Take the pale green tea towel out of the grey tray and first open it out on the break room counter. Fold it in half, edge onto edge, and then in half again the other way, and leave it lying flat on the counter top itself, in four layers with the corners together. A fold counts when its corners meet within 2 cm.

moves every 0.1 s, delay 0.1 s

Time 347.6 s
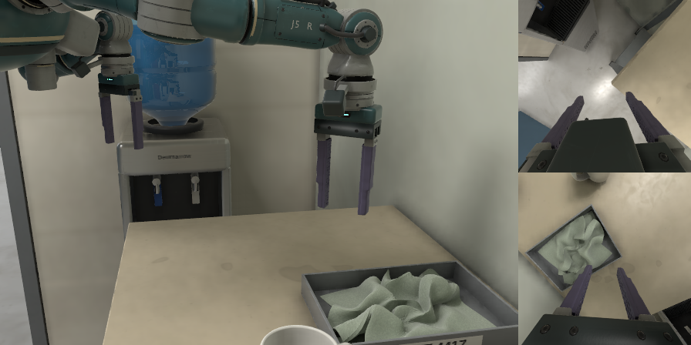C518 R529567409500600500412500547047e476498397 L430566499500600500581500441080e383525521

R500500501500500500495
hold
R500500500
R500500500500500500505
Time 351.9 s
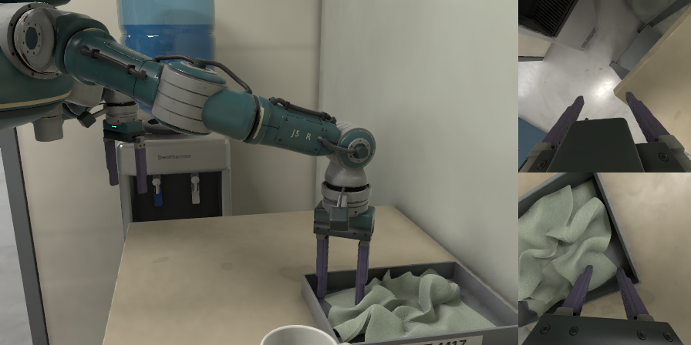C518 R530604411500600500407500536045e478527402 L430589499500600500581500441080e383549521

R497507498
hold
hold
R496507499500500501495
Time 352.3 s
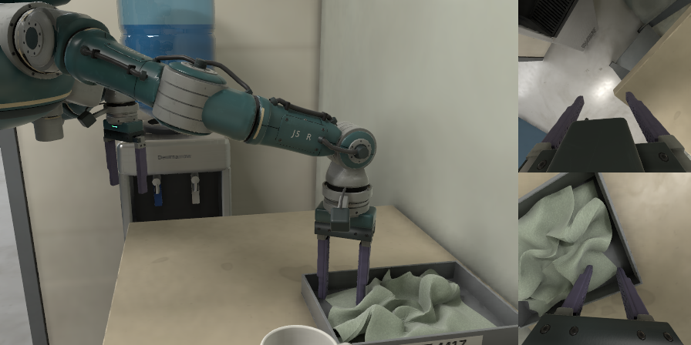C518 R530604411501600500407500536045e478527402 L430589499500600500581500441080e383549521

hold
R497507499
hold
hold
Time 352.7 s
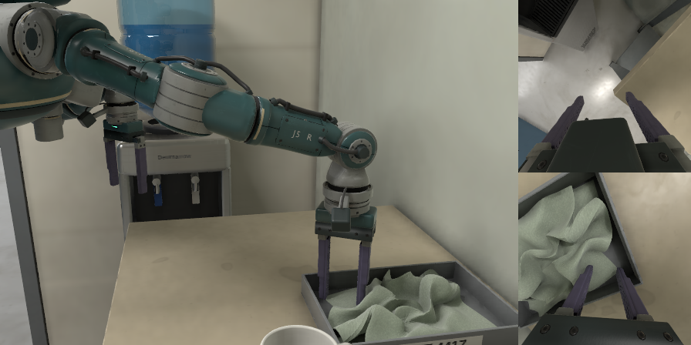C518 R531604410501600500407500536040e478527403 L430589499500600500581500441080e383549521

hold
R495506500500500500495
hold
R495506500500500501500
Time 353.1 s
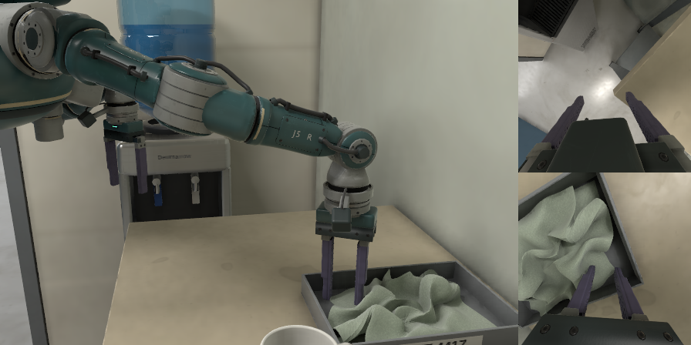C518 R531604410501600500407501536035e478527402 L430589499500600500581500441080e383549521

hold
R496506500500500501496
hold
R496505500
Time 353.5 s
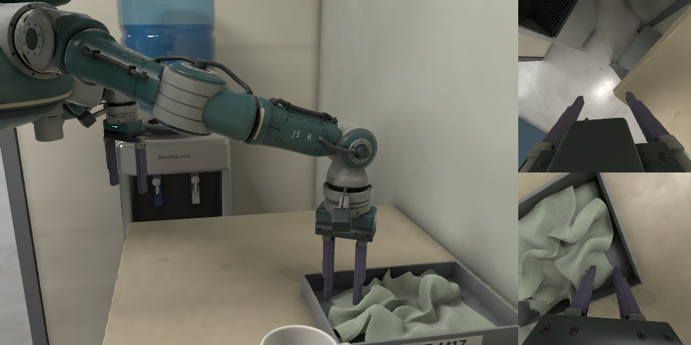C518 R531604410501600500407501536032e478527402 L430589499500600500581500441080e383549521

hold
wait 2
R496505500500500501495
hold
hold
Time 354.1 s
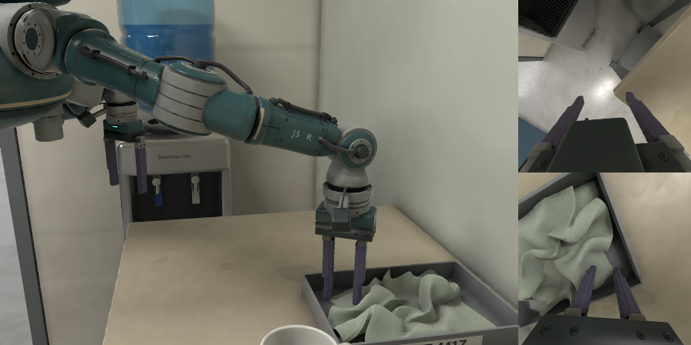C518 R531604410501600500407501536032e478527402 L430589499500600500581500441080e383549521

hold
hold
hold
R496505500500501501494
hold
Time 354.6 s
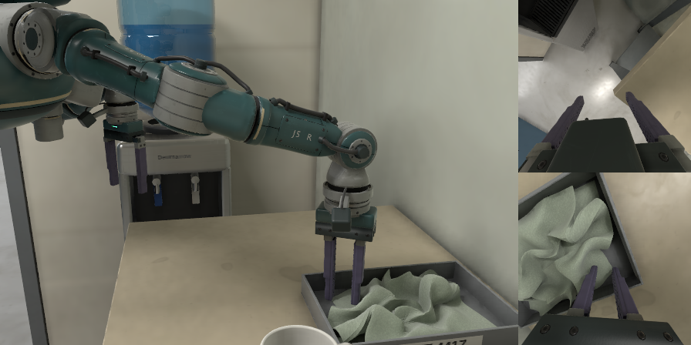C518 R531604410501600500407501536023e478527402 L430589499500600500581500441080e383549521

hold
hold
R496505500500500501496
hold
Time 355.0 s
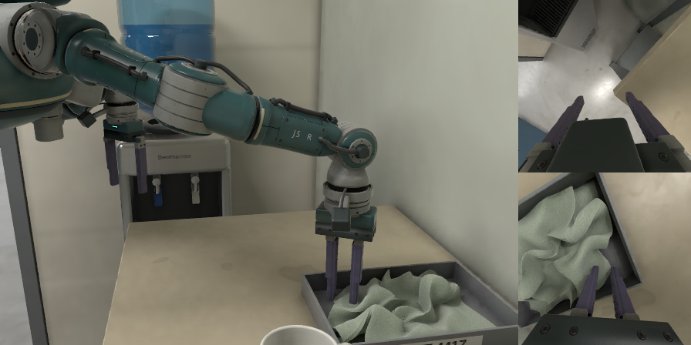C518 R531604410501600500407501536018e478527402 L430589499500600500581500441080e383549521

hold
hold
R496505500500500501494
hold
hold
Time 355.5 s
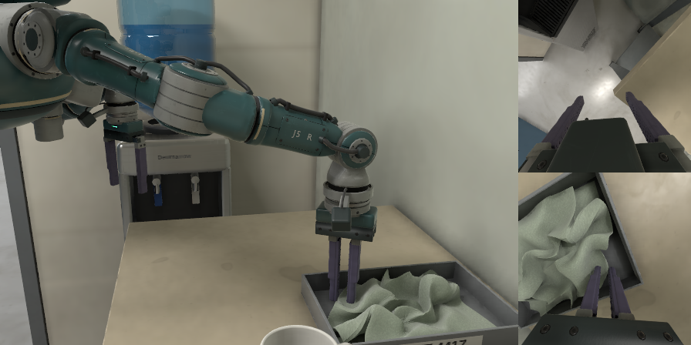C518 R531604410501600500407501536013e478527402 L430589499500600500581500441080e383549521

hold
R496505501500500500497
R496505501500500500497
hold
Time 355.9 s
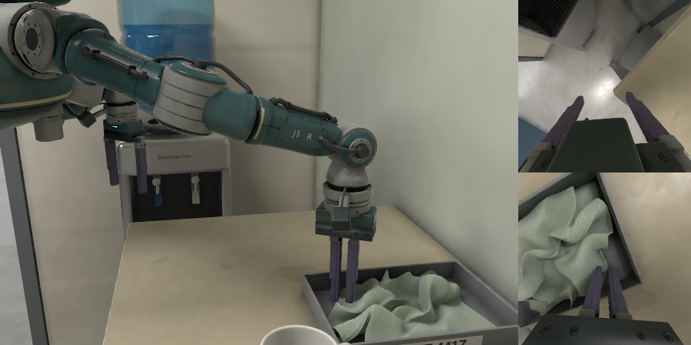C518 R531604410501600499407501536010e478527402 L430589499500600500581500441080e383549521

R496505500501500501500
R496505500501500501497
R496505500501500501497
hold
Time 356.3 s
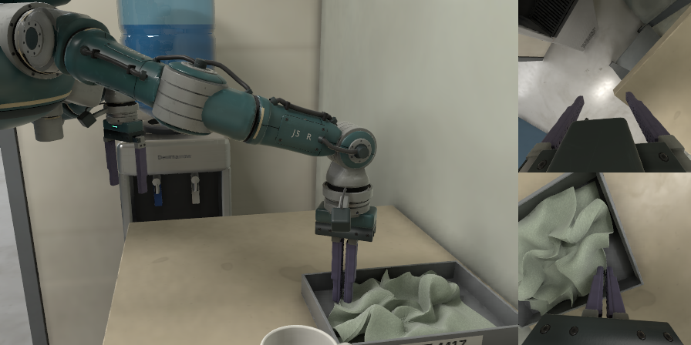C518 R531604410501600500407501536005e478527402 L430589499500600500581500441080e383549521

hold
R496505501500500501495
hold
hold
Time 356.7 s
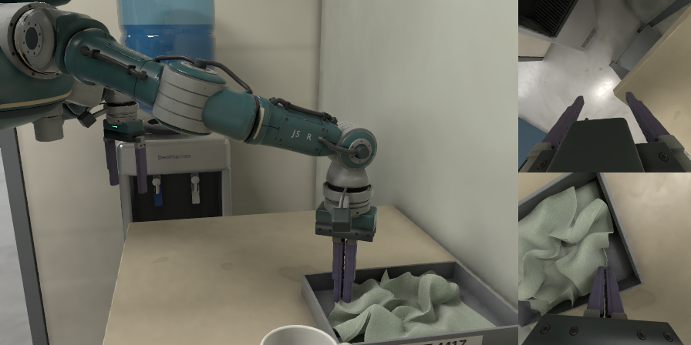C518 R531604410501600500407501536002e478527402 L430589499500600500581500441080e383549521

hold
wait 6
R496497500
R497489500
R499480499
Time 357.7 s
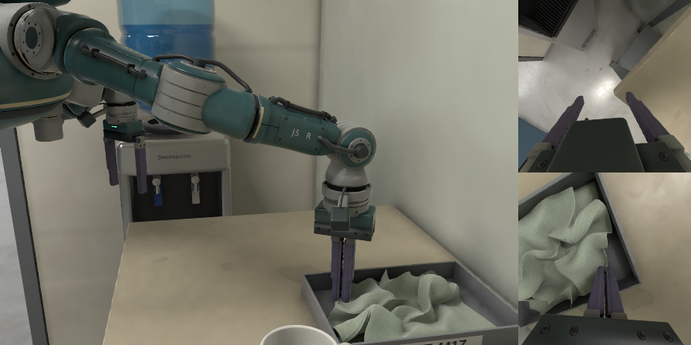C518 R530603410501600500407500536002e478525401 L429589499500600500581500441080e383549521

R500474500
R499471501
R499469502
R500467500
